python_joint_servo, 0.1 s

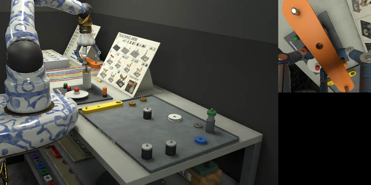R joints -85 53 -61 82 47 72 78, 409 408 154, 1 0 -100, 52 -85 1, 48, tips 0 -31 138, 33 18 140, -25 12 138. Torso joints 589. Base. Camera -82 -987 499, 47 82 -32, 87 -49 3
arm.servo_j([-1.482, 0.924, -1.066, 1.427, 0.814, 1.257, 1.366])
arm.gripper.move(0.048)
arm.move_thumb(0.000, -0.031, 0.138)
arm.move_index(0.033, 0.018, 0.140)
arm.move_middle(-0.025, 0.012, 0.138)
torso.move(0.589)
base.move(0.000, 0.000, 0.000)

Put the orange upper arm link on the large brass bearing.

arm.servo_j([-1.481, 0.929, -1.060, 1.436, 0.818, 1.244, 1.362])
arm.gripper.move(0.033)
arm.move_thumb(0.000, -0.026, 0.135)
arm.move_index(0.019, 0.010, 0.135)
arm.move_middle(-0.018, 0.012, 0.135)
